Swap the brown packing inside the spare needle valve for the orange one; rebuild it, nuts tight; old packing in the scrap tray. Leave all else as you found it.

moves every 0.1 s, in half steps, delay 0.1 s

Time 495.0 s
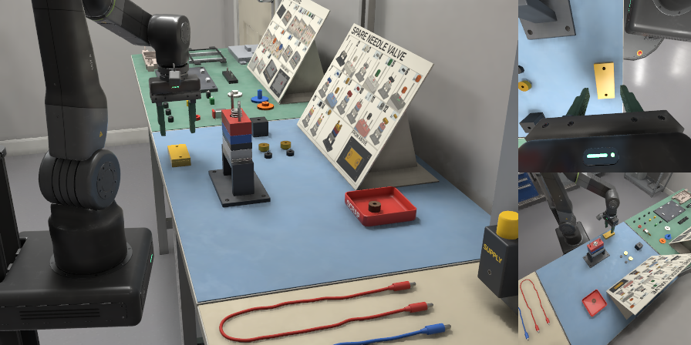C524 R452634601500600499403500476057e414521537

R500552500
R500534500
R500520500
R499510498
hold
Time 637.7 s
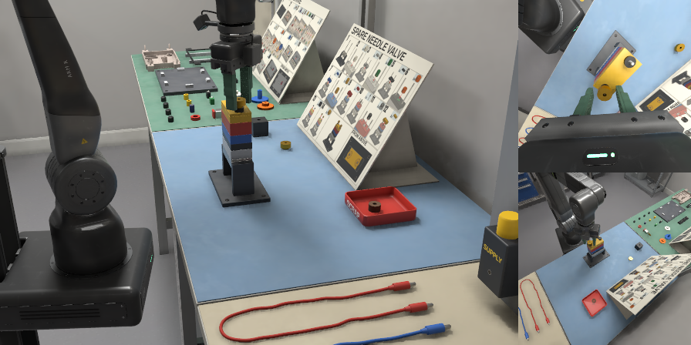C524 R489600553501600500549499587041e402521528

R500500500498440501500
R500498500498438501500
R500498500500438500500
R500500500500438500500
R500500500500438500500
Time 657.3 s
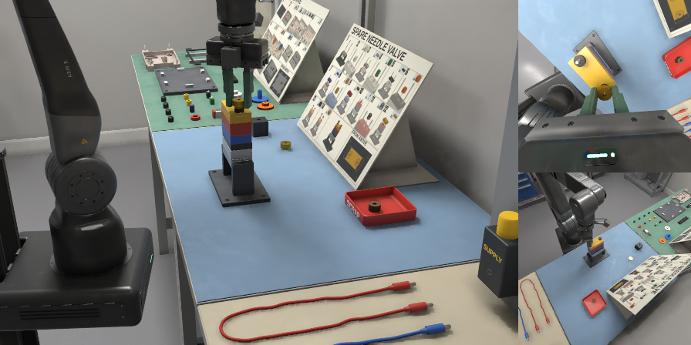C524 R489600552501600500592499460027e402521529

R500500500500534500500
hold
hold
R500500500500500500515
hold
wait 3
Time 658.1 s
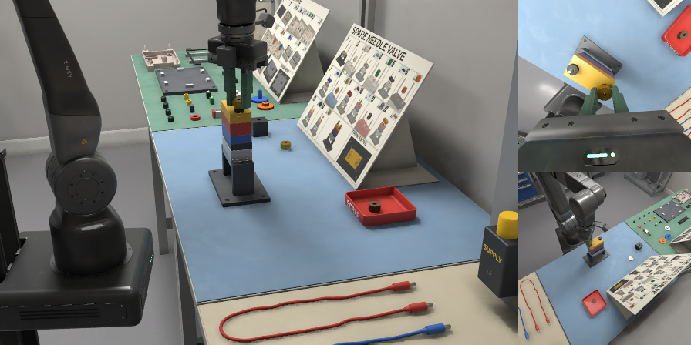C524 R489600552500600500581500441026e403521529

hold
hold
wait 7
R500500500500488500500
R500500500500464500500
R500500500500446500500
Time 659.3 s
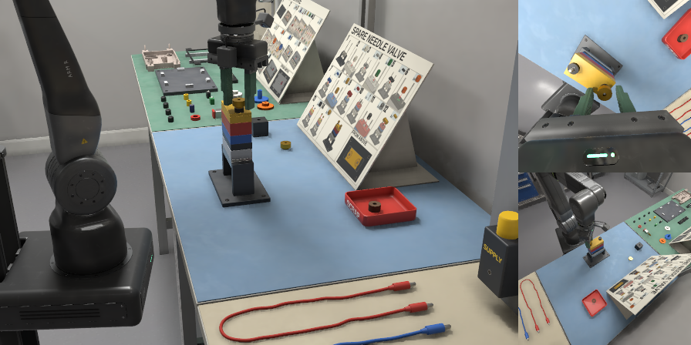C524 R489600553500600500585500447041e403521529

R500500500500440500500
R500500500500438500500
R500498500500438500500
R500498500500438500500
R500500500498438501500
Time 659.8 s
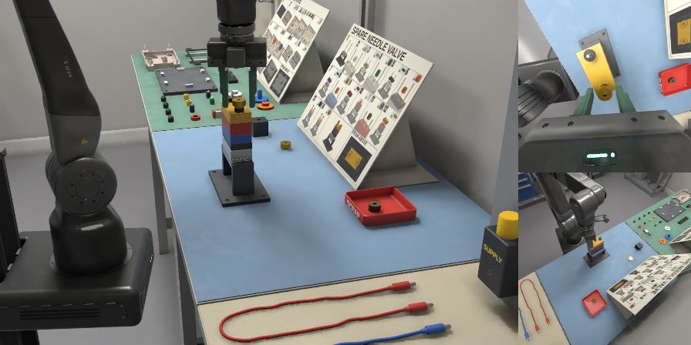C524 R489600553500600500600500501041e403521529

R500500500498438501500
R499500498500438500500
R501500497500440500500
R500500500500440500500
R500500500500438500500
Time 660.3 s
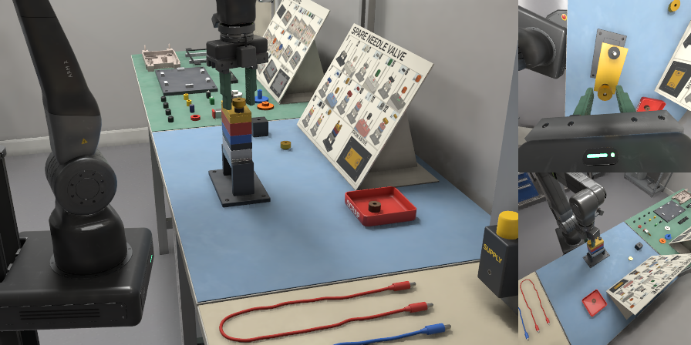C524 R489600552500600499583500556041e403521529

R499500498500438500500
R502500499500438500500
R500500500500438500500
R500500500500440500500
R500498500500440500500
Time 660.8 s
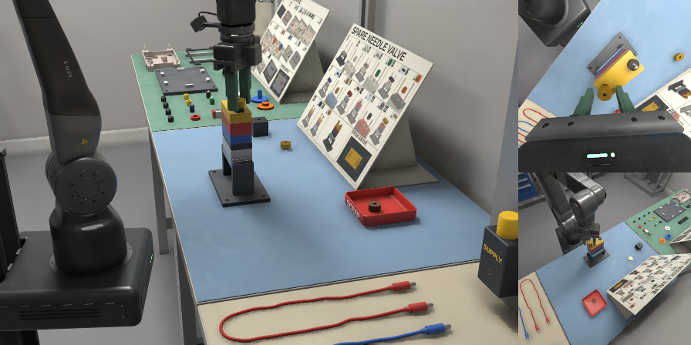C524 R489600552501600500538500592041e402521528

R500498500498438501500
R498500501497438499500
R500500500500438500500
R499500498500438500500
R500500500500440500500
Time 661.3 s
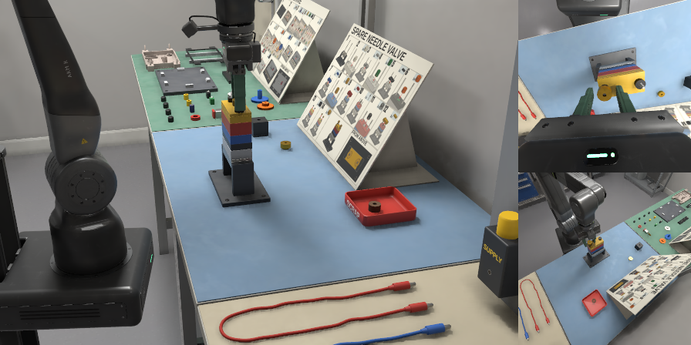C524 R489600552501600500481500598041e402521528

R500500500500440500500
R500500500500438500500
R500500500500438500500
R500498500500438500500
R500498500500450500500
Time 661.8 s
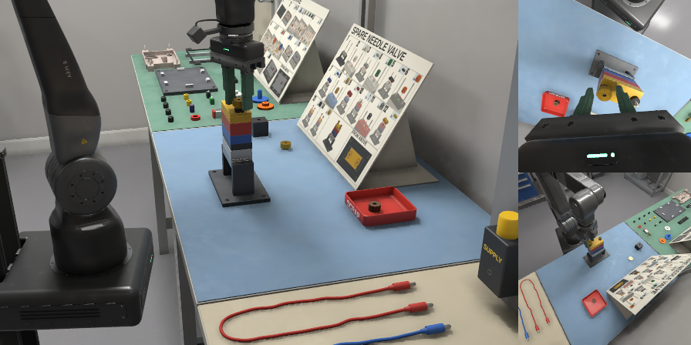C524 R489600552501600500430501572041e402521528

R500500500500476500500
R500500500500494500500
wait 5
R500500500500500500497
hold
hold
hold
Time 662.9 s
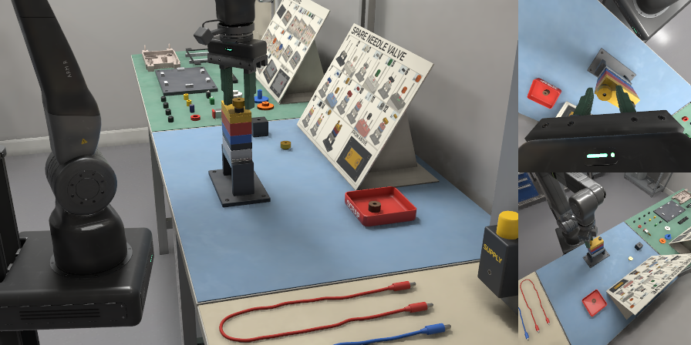C524 R489600553501600501419501559041e402521528

R500500500500500500497
hold
R500500500500500500497
hold
R500500500500500500497
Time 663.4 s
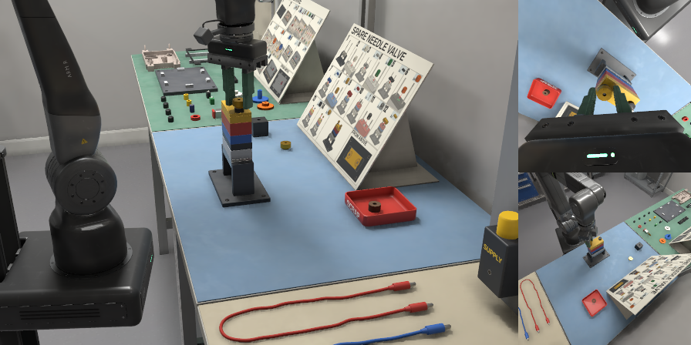C524 R489600553501600501419501559032e402521528

hold
R500500500500500500497
hold
R498500501500500500497
hold
R498500501500500500497
R500500500
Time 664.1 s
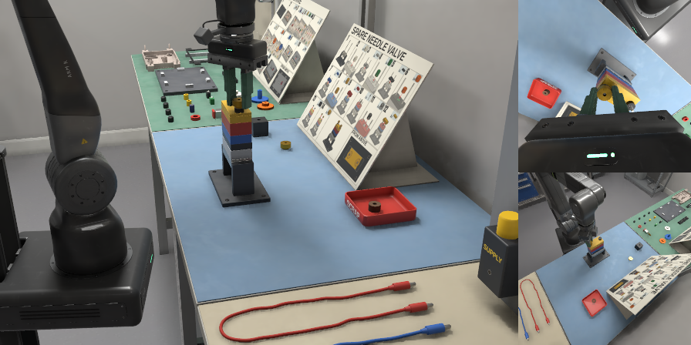C524 R489600553501600500419501559026e402521528

hold
hold
hold
R500500500500500500497
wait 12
R500500500500516500500
R499500498500546500500
R499500498500570500500
R500500500500578500500
R500500500500580500500
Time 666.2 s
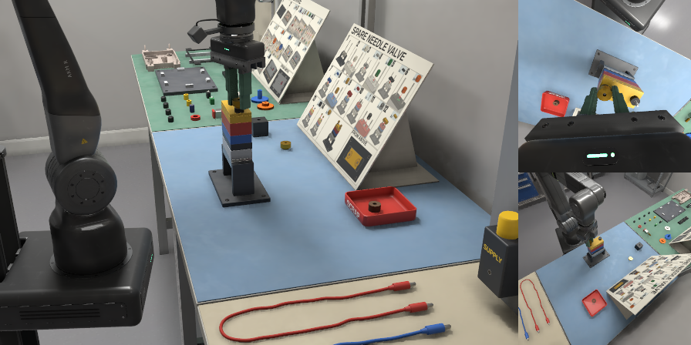C524 R489600552501600500440500580027e402521528

R500500500499580498500
R499500498499580498500
R499500498500580500500
R500498500500582500500
R500500500500472500500
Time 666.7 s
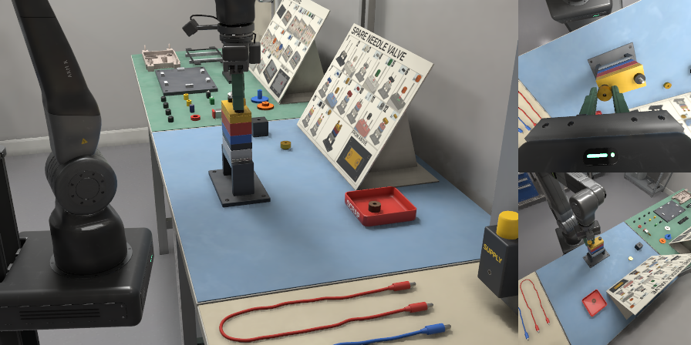C524 R489600553501600500510500599027e402521528

hold
hold
hold
R500500500500500500497
R500500500500500500515
hold
